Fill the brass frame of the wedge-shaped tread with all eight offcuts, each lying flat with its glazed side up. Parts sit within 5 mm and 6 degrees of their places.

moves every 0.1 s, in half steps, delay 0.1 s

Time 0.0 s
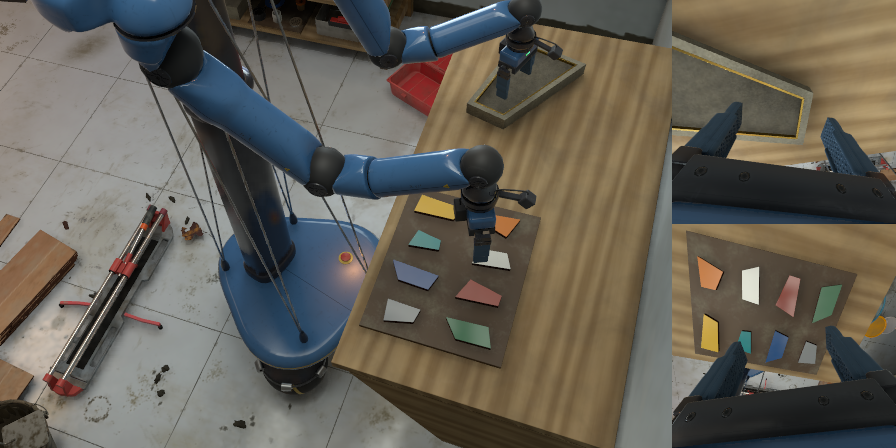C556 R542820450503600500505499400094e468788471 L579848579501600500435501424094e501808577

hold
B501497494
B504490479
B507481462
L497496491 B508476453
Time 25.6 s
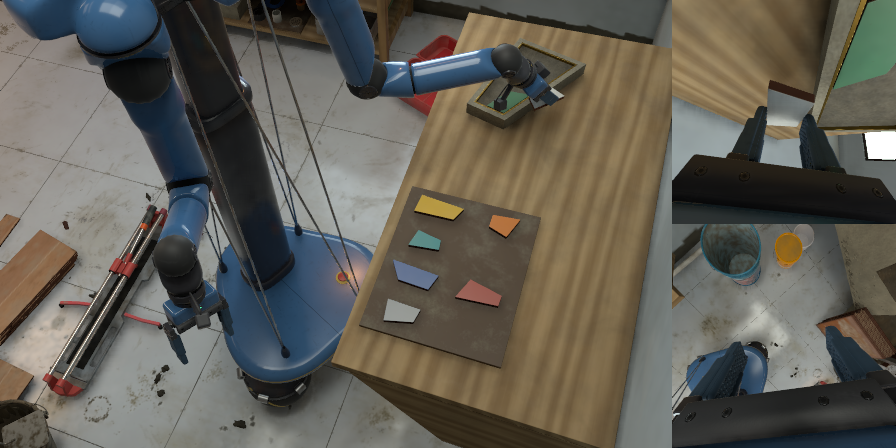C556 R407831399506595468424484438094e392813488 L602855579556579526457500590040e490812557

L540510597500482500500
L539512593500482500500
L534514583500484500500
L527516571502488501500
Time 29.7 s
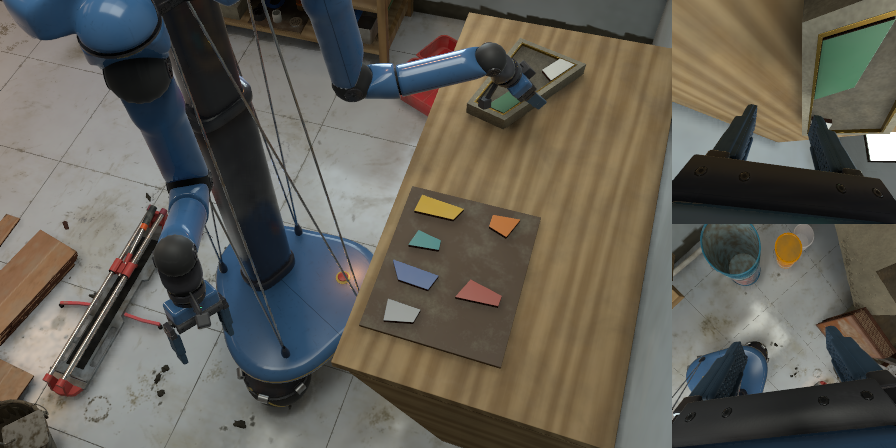C556 R407831400506595468424483438094e392813488 L589855571557580521465500594062e476814556

L440498407498518501500
L439498405498520501500
L439500403499520502500
L439502405500518500500
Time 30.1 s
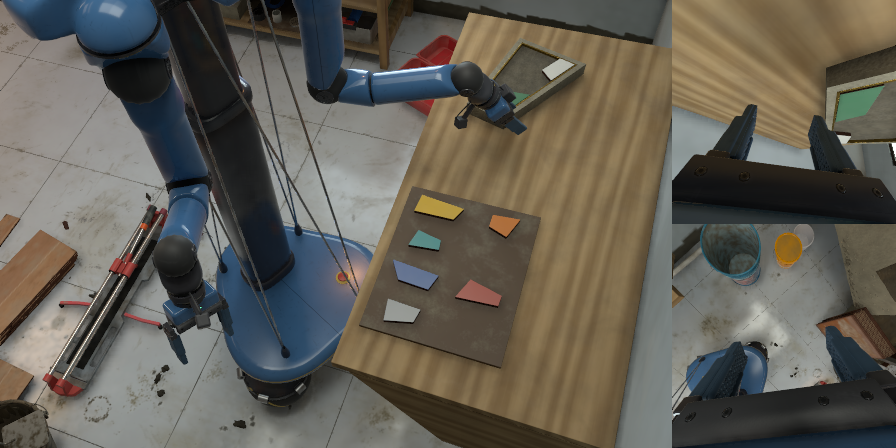C556 R407831399506595468424484438094e392813488 L575854551558580513479500598062e463813557

L439502405498518499500
L438500407498520501500
L437500408499520502500
L436504408499518502500
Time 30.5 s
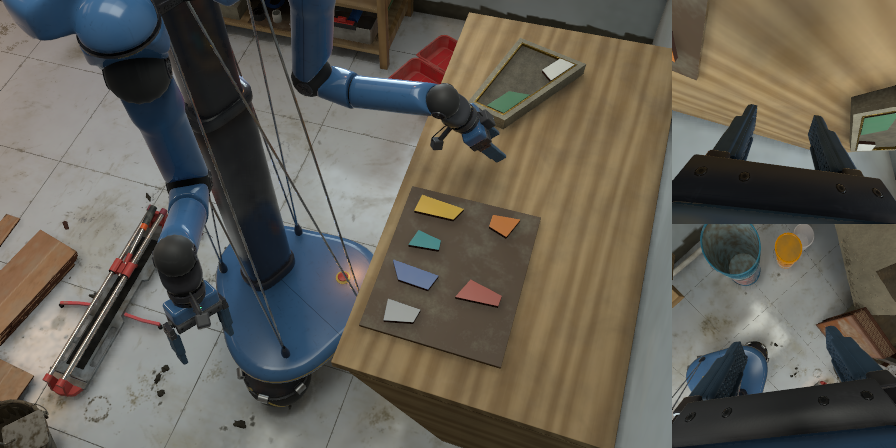C556 R407831399506595468424484438094e392813488 L562854530559580505492500600062e455812563

L435506410499518502500
L437506408499520502500
L439506409498520501500
L440508407498518501500
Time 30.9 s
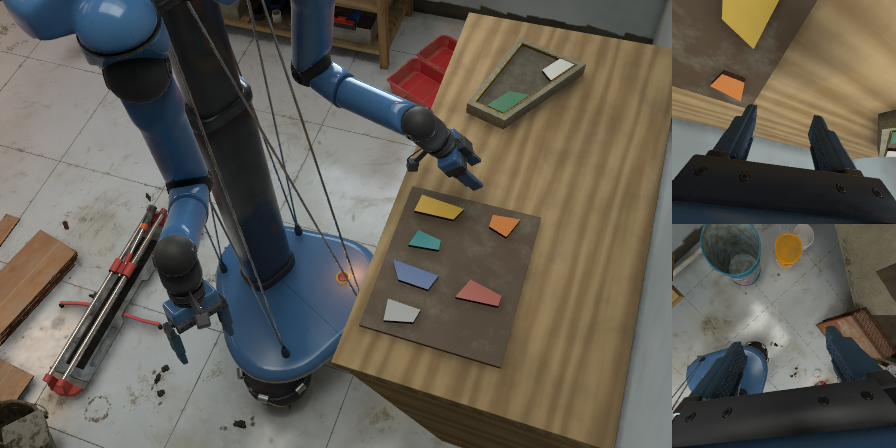C556 R407831400506595468424484438094e392813488 L549855513559581498505500600062e456812568

L441508405499518502500
L439510403499520502500
L437512402499520502500
L437514404499520502500
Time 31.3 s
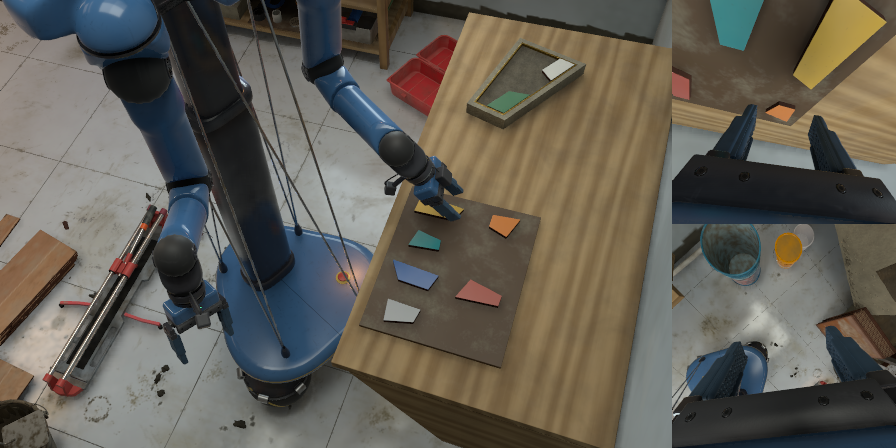C556 R407831400506595468424484438094e392813488 L534857490557581489520500598062e464813568

L439514405499518502500
L441516405499518502500
L443516404499520502500
L448516414499518502500
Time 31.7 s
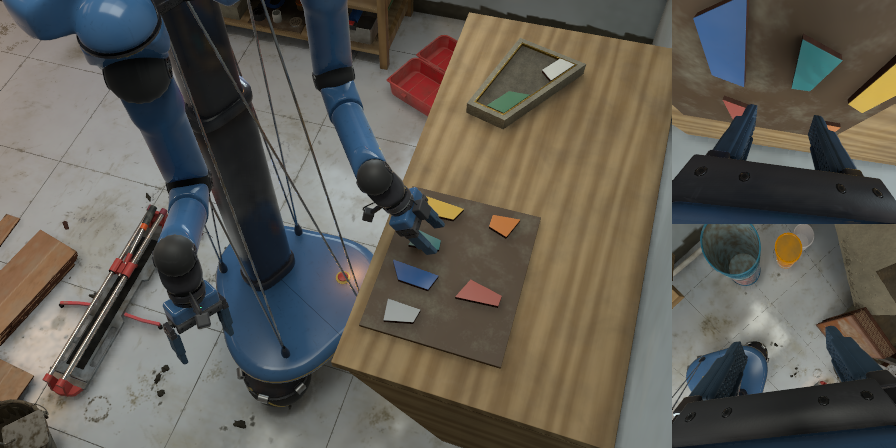C556 R407831400506595468424484438094e392813488 L521860470555581481533499594062e470814558

L456518429499514502500
L469522451499510502500
L479520473499506502500
L491512489
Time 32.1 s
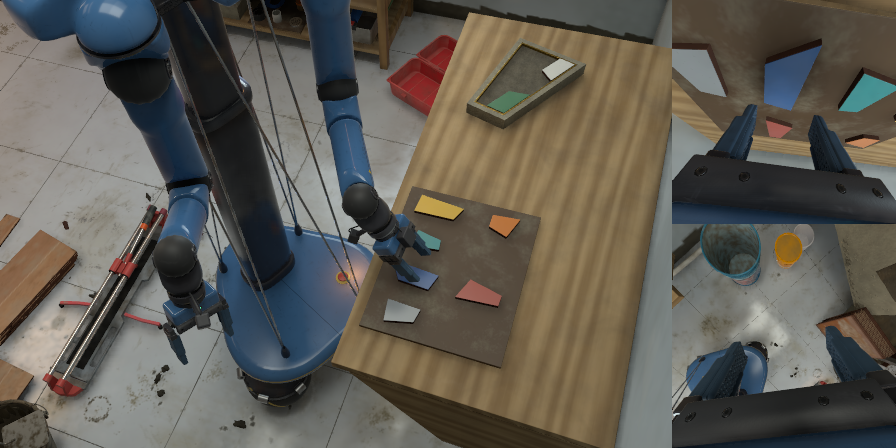C556 R407831399506595468424484438094e392813488 L515864459553582477540500592062e471814551

hold
L500500500
hold
L498502499
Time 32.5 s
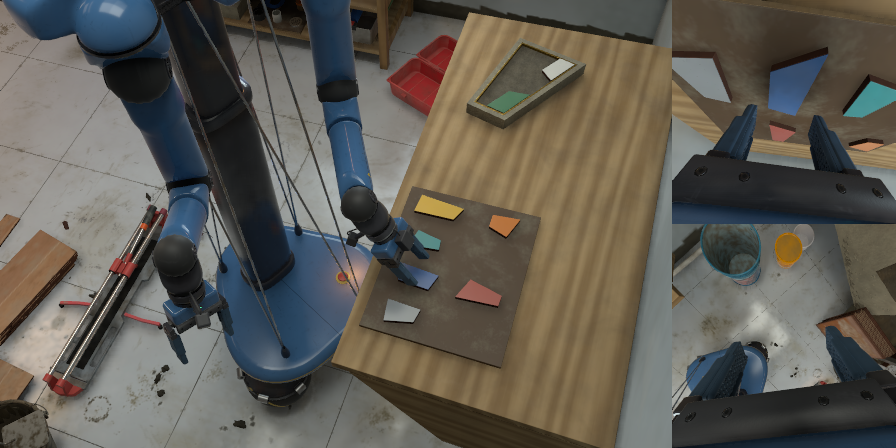C556 R407831400506595468424484438094e392813488 L514865458552582477541500591062e471814550

L498510499
L499518502
L499524502
L499526502
